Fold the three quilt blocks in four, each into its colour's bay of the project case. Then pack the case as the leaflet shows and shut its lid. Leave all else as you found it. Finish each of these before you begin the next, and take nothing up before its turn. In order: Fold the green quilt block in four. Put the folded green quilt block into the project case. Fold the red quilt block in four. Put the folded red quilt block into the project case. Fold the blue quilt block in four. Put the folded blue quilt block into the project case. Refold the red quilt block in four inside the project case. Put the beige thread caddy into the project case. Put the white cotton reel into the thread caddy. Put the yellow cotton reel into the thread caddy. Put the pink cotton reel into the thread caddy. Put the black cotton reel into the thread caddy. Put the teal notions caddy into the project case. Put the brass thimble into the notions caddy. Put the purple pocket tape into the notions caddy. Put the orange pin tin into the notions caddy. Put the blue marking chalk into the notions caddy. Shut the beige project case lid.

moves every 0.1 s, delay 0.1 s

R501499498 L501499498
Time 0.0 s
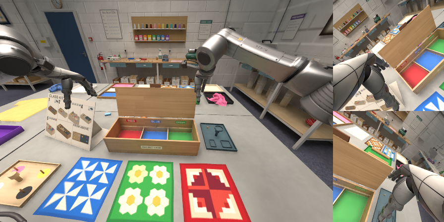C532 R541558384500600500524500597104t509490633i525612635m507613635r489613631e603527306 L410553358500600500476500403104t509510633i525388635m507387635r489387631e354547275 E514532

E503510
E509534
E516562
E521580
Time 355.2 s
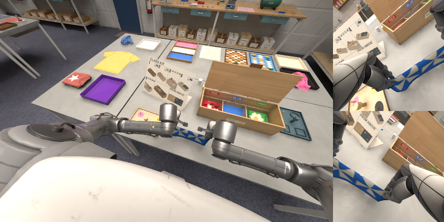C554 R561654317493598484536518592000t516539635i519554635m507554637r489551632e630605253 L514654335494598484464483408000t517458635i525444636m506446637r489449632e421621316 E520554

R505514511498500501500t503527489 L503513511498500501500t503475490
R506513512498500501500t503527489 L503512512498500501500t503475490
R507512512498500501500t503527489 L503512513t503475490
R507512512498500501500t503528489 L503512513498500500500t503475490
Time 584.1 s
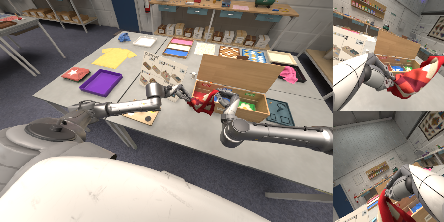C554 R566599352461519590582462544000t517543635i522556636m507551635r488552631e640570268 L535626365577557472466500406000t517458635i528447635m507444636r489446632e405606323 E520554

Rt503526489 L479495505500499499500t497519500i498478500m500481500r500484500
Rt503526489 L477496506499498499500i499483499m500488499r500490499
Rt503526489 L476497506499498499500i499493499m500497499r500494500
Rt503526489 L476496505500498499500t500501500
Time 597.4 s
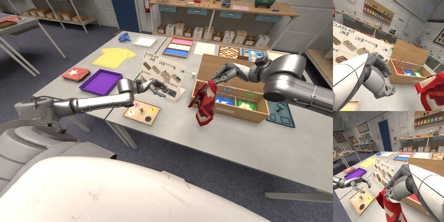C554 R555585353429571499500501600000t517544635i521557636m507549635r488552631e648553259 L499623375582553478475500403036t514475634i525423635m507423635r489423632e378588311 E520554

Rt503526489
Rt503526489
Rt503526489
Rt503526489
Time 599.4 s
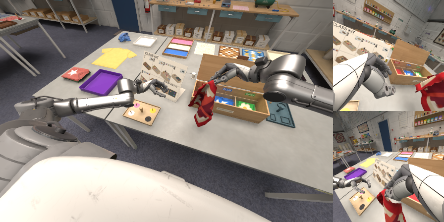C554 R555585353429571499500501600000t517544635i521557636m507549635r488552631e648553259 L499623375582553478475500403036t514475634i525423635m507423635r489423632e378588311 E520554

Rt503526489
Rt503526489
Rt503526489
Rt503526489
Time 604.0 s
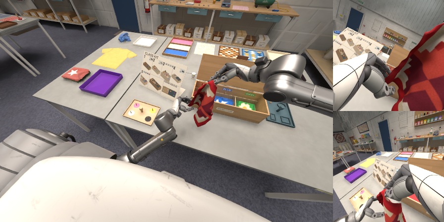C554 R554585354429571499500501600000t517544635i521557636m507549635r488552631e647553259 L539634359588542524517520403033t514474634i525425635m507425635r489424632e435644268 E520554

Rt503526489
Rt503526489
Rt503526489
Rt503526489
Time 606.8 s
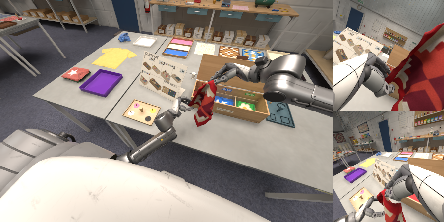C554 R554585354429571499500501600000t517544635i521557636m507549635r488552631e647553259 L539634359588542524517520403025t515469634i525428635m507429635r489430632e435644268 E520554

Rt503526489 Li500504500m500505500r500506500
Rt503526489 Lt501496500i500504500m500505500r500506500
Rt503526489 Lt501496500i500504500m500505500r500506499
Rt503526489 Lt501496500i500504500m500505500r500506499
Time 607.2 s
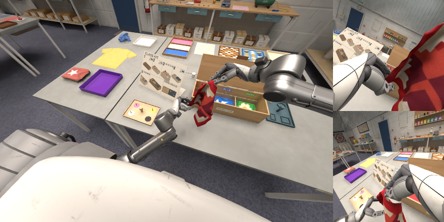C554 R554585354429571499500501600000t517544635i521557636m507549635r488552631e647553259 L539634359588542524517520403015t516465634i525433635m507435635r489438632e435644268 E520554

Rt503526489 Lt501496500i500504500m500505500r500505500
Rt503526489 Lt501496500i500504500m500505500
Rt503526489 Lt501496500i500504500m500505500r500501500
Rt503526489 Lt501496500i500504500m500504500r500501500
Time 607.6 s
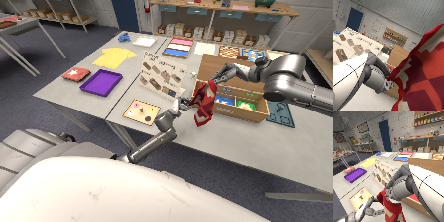C554 R554585354429571499500501600000t517544635i521557636m507549635r488552631e647553259 L539634359588542524517520403004t517460634i525439635m507442635r489445632e435644268 E520554

Rt503526489 Lt501496500i500505500m500505500r500504500
Rt503526489 Lt501496500i500505500m500505500
Rt503526489 Lt501495500i500506499
Rt503526489 Lt500498500i500506499
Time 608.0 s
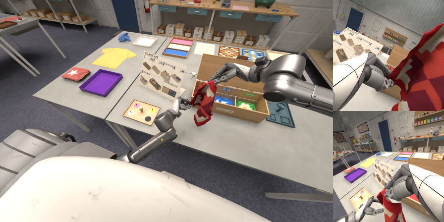C554 R554585354429571499500501600000t517544635i521557636m507549635r488552631e647553259 L539634359588542524517520403000t517458635i525443636m507446637r489448632e435644268 E520554

Rt503526489 Lt501490497i499506498m499505497
Rt503526489 Lt502480493i497510496m499508496
Rt503526489 Lt503472488i496513494m499510494
Rt503526489 Lt503473489i496514494m499509495
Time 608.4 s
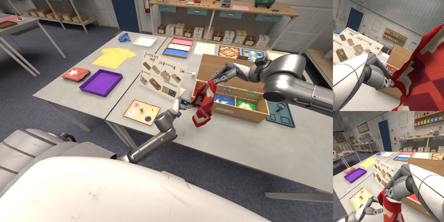C554 R554585354429571499500501600000t517544635i521557636m507549635r488552631e647553259 L539634359588542524517520403000t517458635i525445636m507447637r489449631e435644268 E520554

Rt503526489 Lt503473489
Rt503526489 Lt503473489
Rt503526489 Lt503474489
Rt503526489 Lt503474489
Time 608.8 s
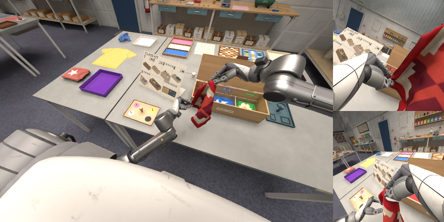C554 R554585354429571499500501600000t517544635i521557636m507549635r488552631e647553259 L539634359588542524517520403000t517457635i524444636m507447636r489449631e435644268 E520554

Rt503526489 Lt503474489
Rt503526489 Lt503474489
Rt503526489 Lt503474489
Rt503526489 Lt503474489
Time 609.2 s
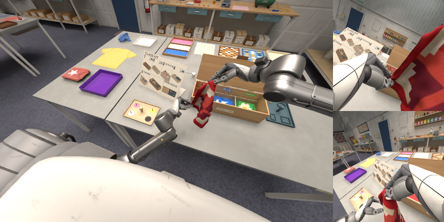C554 R554585354429571499500501600000t517544635i521557636m507549635r488552631e647553259 L539634359588542524517520403000t517457635i524444636m507447636r489449631e435644268 E520554

Rt503526489 Lt503474489
Rt503526489 Lt503474489
Rt503526489 L498500500t503474489
Rt503526489 Lt503474489
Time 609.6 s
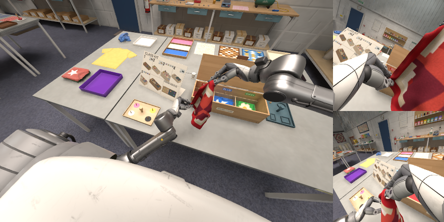C554 R554585354429571499500501600000t517544635i521557636m507549635r488552631e647553259 L539634359588542524517520403000t517457635i524444636m507447636r489449631e435644268 E520554

Rt503526489 L498499500t503474489
Rt503526489 Lt503474489
Rt503526489 Lt503474489
Rt503526489 Lt503474489
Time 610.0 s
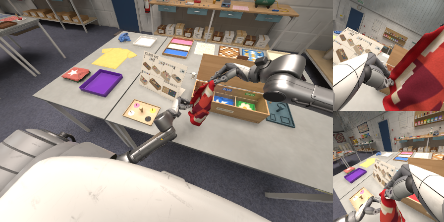C554 R554585354429571499500501600000t517544635i521557636m507549635r488552631e647553259 L539634359588542524517520403000t517457635i524444636m507447636r489449631e435644268 E520554

Rt503526489 Lt503474489
Rt503526489 Lt503474489
Rt503526489 Lt503474489
Rt503526489 Lt503474489
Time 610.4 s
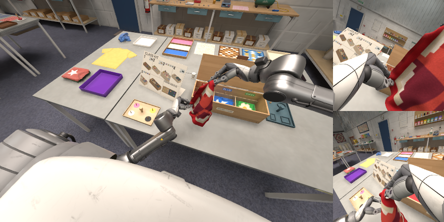C554 R554585354429571499500501600000t517544635i521557636m507549635r488552631e647553259 L539634359588542524517520403000t517457635i524444636m507447636r489449631e435644268 E520554

Rt503526489 Lt503474489
Rt503526489 Lt503474489
Rt503526489 Lt503474489
Rt503526489 Lt503474489
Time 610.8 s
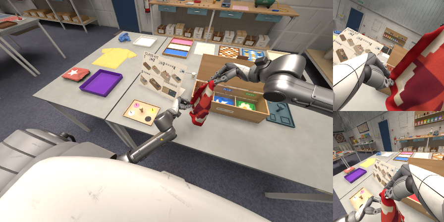C554 R554585354429571499500501600000t517544635i521557636m507549635r488552631e647553259 L539634359588542524517520403000t517457635i524444636m507447636r489449631e435644268 E520554

Rt503526489 Lt503474489
Rt503526489 Lt503474489
Rt503526489 Lt503474489
Rt503526489 Lt503474489
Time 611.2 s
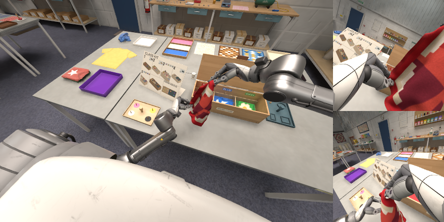C554 R554585354429571499500501600000t517544635i521557636m507549635r488552631e647553259 L539634359588542524517520403000t517457635i524444636m507447636r489449631e435644268 E520554

Rt503526489 Lt503474489
Rt503526489 Lt503474489
Rt503526489 Lt503474489
Rt503526489 Lt503474489
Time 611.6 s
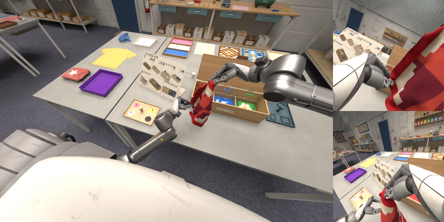C554 R554585354429571499500501600000t517544635i521557636m507549635r488552631e647553259 L539634359588542524517520403000t517457635i524444636m507447636r489449631e435644268 E520554

Rt503526489 Lt503474489
Rt503526489 Lt503474489
Rt503526489 Lt503474489
Rt503526489 Lt503474489
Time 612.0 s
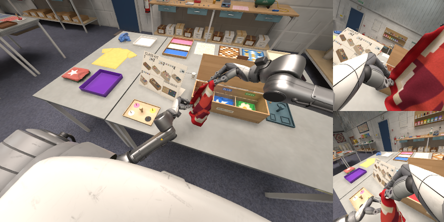C554 R554585354429571499500501600000t517544635i521557636m507549635r488552631e647553259 L539634359588542524517520403000t517457635i524444636m507447636r489449631e435644268 E520554

Rt503526489 Lt503474489
Rt503526489 Lt503474489
Rt503526489 Lt503474489
Rt503526489 Lt503474489
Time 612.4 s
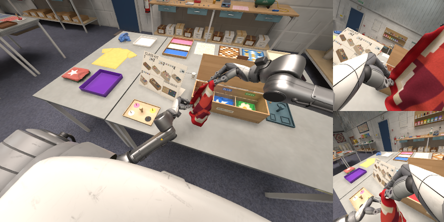C554 R554585354429571499500501600000t517544635i521557636m507549635r488552631e647553259 L539634359588542524517520403000t517457635i524444636m507447636r489449631e435644268 E520554

R499500498t503526489 L498499499t503474489
R502502495500502498500t503526489 L493496499500501503500t503474489
R505503491500504496500t503526489 L488493499498503506500t503474489
R508505487500505494500t503526489 L482490499497506509500t503474489
R509508484500505493500t503526489 L479488499496507512500t503474489
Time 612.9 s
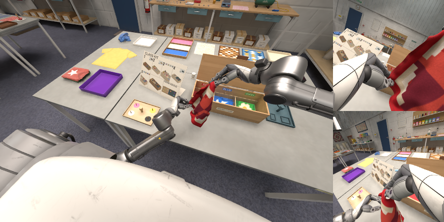C554 R556586352431573501503501600000t517544635i521557636m507549634r488552631e648553257 L536633359586545522514520403000t517457635i524444636m507447636r489449631e430642272 E520554

R509509483499506492500t503526489 L479487498495508513500t503474489e459473552
R508509484499506492500t503526489 L481486497495508513500t503474489e463470550
R507510485499506492500t503526489 L483485497496508513500t503474489
R506511485499506493500t503526489 L485484495496508513500t503474489
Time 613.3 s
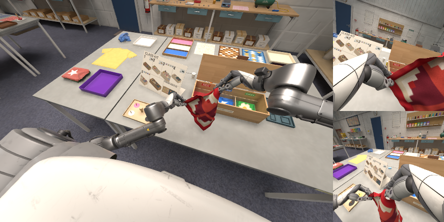C554 R561590346440580507512501599000t517544635i521557636m507549634r488552631e650555252 L528629358579561510501515401000t517457635i524444636m507447636r489449631e414633291 E520554

R506512485499506493500t503526489 L487483494497508514500t503474489
R505512486498505493500t503526489 L489483493499508514500t503474489
R504513486498505493500t503526489 L491482493499507514500t503474489
R503514486498505493500t503526489 L491481493499507514500t503474489
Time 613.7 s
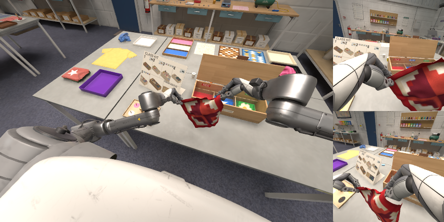C554 R564595340450586510520500598000t517544635i521557636m507549634r488552631e651557249 L522623355566575499487510401000t517457635i524444636m507447636r489449631e406620307 E520554

R503514487498505493500t503526489 L491481493500508514500t503474489
R502514487498505493500t503526489 L492481493500508513500t503474489
R501515487498505493500t503526489 L493479492500507513500t503474489e503466534
R499515488498504494500t503526489e497503507 L494479492499507513500t503474489
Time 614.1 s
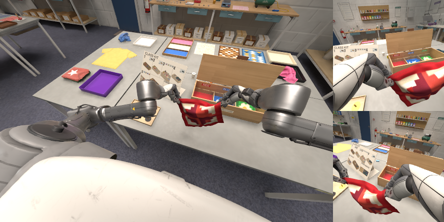C554 R566602335459591511528501596000t517544635i521557636m507549634r488552631e651560249 L518616352549587493475506403000t517457635i524444636m507447636r489449631e404608320 E520554

R496513490499503495500t503526489e498469516 L495482493499506512500t503474489
R500510492499503496500t503526489e499440520 L496486494500505509500t503474489
R503504495499502497500t503526489e499452512 L498492496500503505500t503474489
R502500497499501499500t503526489e500481504 Lt503474489
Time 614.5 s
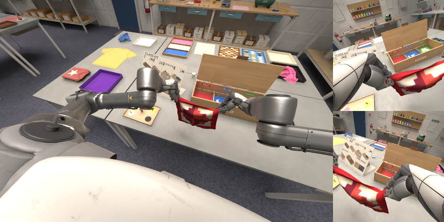C554 R566608331467594512533500594000t517544635i521557636m507549634r488552631e650550254 L515609349533594489467501406000t517456635i524444636m507447636r489449631e406597331 E520554

Rt503526489e500495502 Lt503474489
Rt503526489 Lt503474489
R500499499t503526489 Lt503474489
Rt503526489 Lt503474489
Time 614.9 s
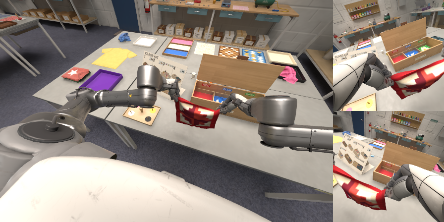C554 R567608330468594512534500594000t517544635i521557636m507549634r488552631e650544255 L515608349532594489466500406000t517456635i524444636m507447636r489449631e407595332 E520554

Rt503526489 Lt503474489
R499499499t503526489 Lt503474489
R499499499t503526489 L499499499t503474489
Rt503526489 Lt503474489
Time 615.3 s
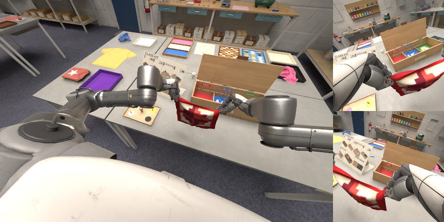C554 R567609330468594512534500594000t517544635i521557636m507549634r488552631e650544255 L515609349532594488466500406000t517456635i524444636m507447636r489449631e407596332 E520554

R499499499t503526489 Lt503474489
Rt503526489 Lt503474489
Rt503526489 Lt503474489
Rt503526489 Lt503474489
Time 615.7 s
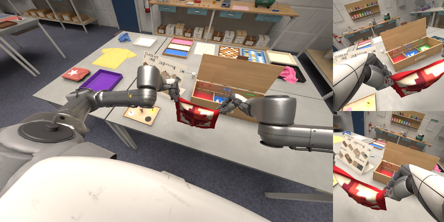C554 R567608330468594512534500594000t517544635i521557636m507549634r488552631e650544255 L515609349532594488466500406000t517456635i524444636m507447636r489449631e407595332 E520554

Rt503526489 Lt503474489
Rt503526489 Lt503474489
R500502500501501501500t503526489 L501496500499501499500t503474489
R500506503503502504500t503526489 L503491503499502497500t503474489
R499511506506503507500t503526489 L506486506498503495500t503474489
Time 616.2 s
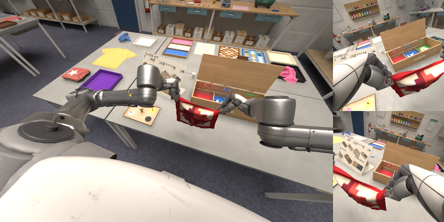C554 R567609331467593513535500594000t517544635i521557636m507549634r488552631e650545255 L515608349533594487465500406000t517456635i524444636m507447636r489449631e407595332 E520554

R498516508508505509500t503526489 L509482507497504494500t503474489
R498518508508506511500t503526489 L511480507497505493500t503474489
R498517509509506512500t503526489e499536489 L512480507497505492500t503474489
R497516509510506512500t503526489 L512481507497504492500t503474489
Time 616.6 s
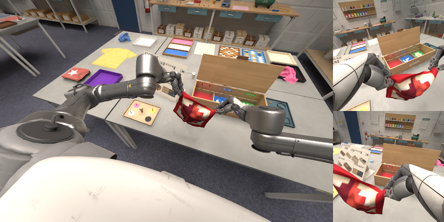C554 R566616335455586525542496591000t517544635i521557636m507549634r488552631e650557251 L520600353540590481459499409000t517456635i524444636m507447636r489449631e407592334 E520554

R495515509510506511500t503526489 L513482507497505492500t503474489
R495514509510506511500t503526489 L514484507497505492500t503474489
R494512510510506511500t503526489 L514486507496504492500t503474489
R493512510511506510500t503526489 L515487506496504492500t503474489
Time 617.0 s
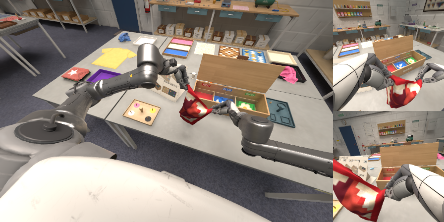C554 R564621340445573540551491586000t517544635i521557636m507549634r488552631e648573246 L526593356548584474452500412000t517456635i524444636m507447636r489449631e409591336 E520554

R492511511511507509500t503526489e484543492 L516487505496505493500t503474489
R491510511511507509500t503526489e480545491 L517488504496505493500t503474489
R490510512512506509500t503526489e474552487 L517488504496504492500t503474489
R490509510511506508500t503526489e472552485 L516491503496504493500t503474489
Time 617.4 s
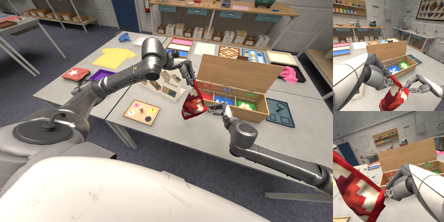C554 R560626346440558556560485579000t517544635i521557636m507549634r488551631e642592242 L534588358554576465446499416000t517456635i524444636m507447636r489449631e413591338 E520554

R492506508508505507500t503526489e473543487 L514493502497503495500t503474489
R495503505505504505500t503526489 L509495501498502497500t503475489
Rt503526489 Lt503475489
Rt503526489 L500498498500500499500t503475489
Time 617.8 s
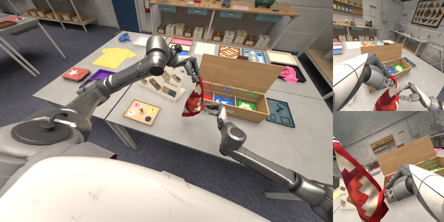C554 R557627350440547564566483574000t517544635i521557636m507549634r488551631e632608237 L539585359557571459442499418000t517456635i524444636m507447636r489449631e418591340 E520554

R499499499501500500500t503526489 Lt503475489
Rt503526489 Lt503475489
Rt503526489 Lt503475489
Rt503526489 Lt503475490
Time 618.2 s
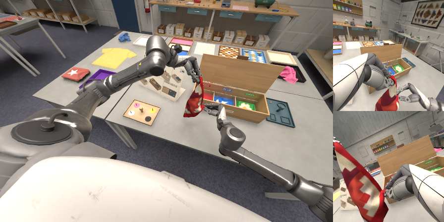C554 R557627350440546565566483573000t517544635i521557636m507549634r488551631e631610237 L539585359558571459443499418000t517456635i524444636m507447636r489449631e418592340 E520554

Rt503526489 Lt503474490
R501500499t503526489 L500499499t503474489
Rt503526489 Lt503475489
Rt503526489 Lt503475489
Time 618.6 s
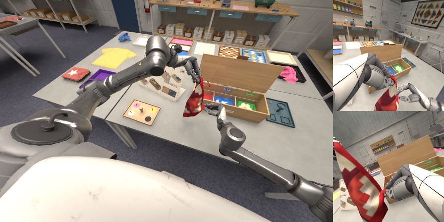C554 R558627350440546565566483573000t517544635i521557636m507549634r488552631e631610236 L539585359558571459443499418000t517456635i524444636m507447636r489449631e418592340 E520554

Rt503526489 Lt503475489
Rt503526489 Lt503475489
Rt503526489 Lt503475489
Rt503526489 Lt503475489
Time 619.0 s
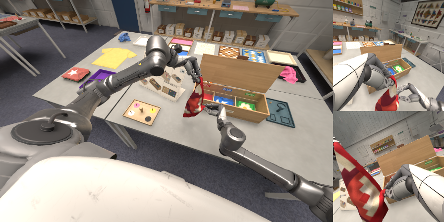C554 R558627350440546565566483573000t517544635i521557636m507549634r488551631e631609236 L539585359558571459443499418000t517456635i524444636m507447636r489449631e418592340 E520554

Rt503526489 Lt503475489
Rt503526489 Lt503475489
Rt503525490m499496498 Lt503475489
Rt501514494i502490496m500504500r500507501 Lt503475489
Rt498494498i503507499m501522504r500519502 Lt503475489
Rt497482499i502517500m500523501r500522500 Lt503475489
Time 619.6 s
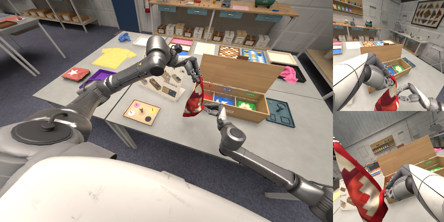C554 R558627350440546565566483573000t517544635i523557637m506550634r488553631e631609236 L539585359558571459443499418000t517456635i524444636m507447636r489449631e418592340 E520554

Rt496478500i500519499m500518499r501514499 Lt503475490
Rt498485501m499510499r500509499 Lt503475490
Rt499495500 Lt503475489
Ri500501500r500503500 Lt503475489
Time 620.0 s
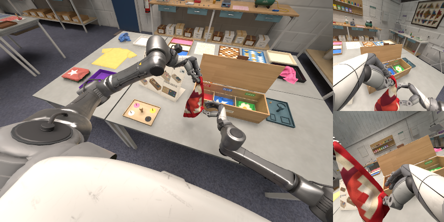C554 R558628350440546565566483573034t514525634i525576635m506574635r489575631e631609236 L539585359558571459443499418000t517456635i524444636m507447636r489449631e418592340 E520554

Rt500501500m500501500 Lt503475489
Lt503475489
Lt503475489
Lt503475490
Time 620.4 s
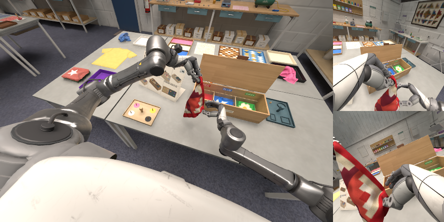C554 R558628350440546565566483573036t514525634i525577635m506577635r489577631e631609236 L539585359558571459443499418000t517456635i524444636m507447636r489449631e418592340 E520554

Lt503475490
Lt503475489
Lt503475489
Lt503475489
Lt503475489
Lt503475489
Lt503475490
R500498498 Lt503475490
R503497495e501501495 Lt503475489
R507495491e501502488 Lt503475489
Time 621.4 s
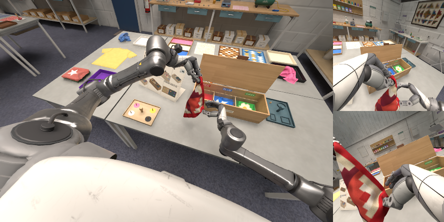C554 R558627349440546565566483573036t514525634i525577635m506577635r489577631e632609236 L539585359558571459443499418000t517456635i524444636m507447636r489449631e418592340 E520554

R510493487e503501482 Lt503475489
R512492484 Lt503475489
R513492483 Lt503475489
R514491484 Lt503475490
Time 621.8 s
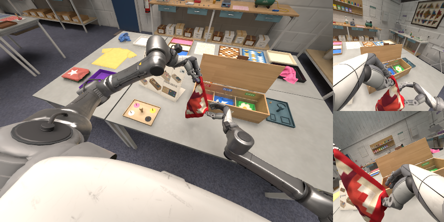C554 R562625344440547565566483573036t514525634i525577635m506577635r489577631e633609229 L539585359558571459443499418000t517456635i524444636m507447636r489449631e418592340 E520554

R514491484 Lt503475490
R513491485e507492481 Lt503475489
R510493487e503497482 Lt503475489
R507494490e500500486 Lt503475489
